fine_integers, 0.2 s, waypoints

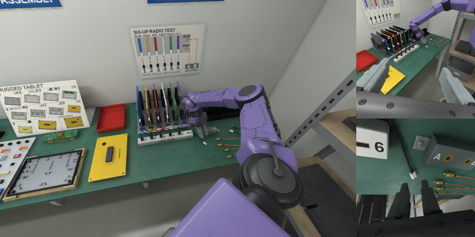R 382 -500 860, -58 6 -81, -10 -99 -1, 24. L 383 217 1187, 13 -95 -29, -98 -8 -18, 94. Base. Head -42 47. Camera 109 -54 1532, 51 -46 -73, -67 -74 0
38200,-49984,86032,-29539,1480,9427,2374,38294,21669,118699,14354,-15133,12478,9400,0,0,0,-7381,8193

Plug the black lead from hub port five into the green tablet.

37889,-50155,85617,-29098,1066,9180,2674,38312,21677,118687,14353,-15132,12477,9400,0,2,-2,-7374,8196
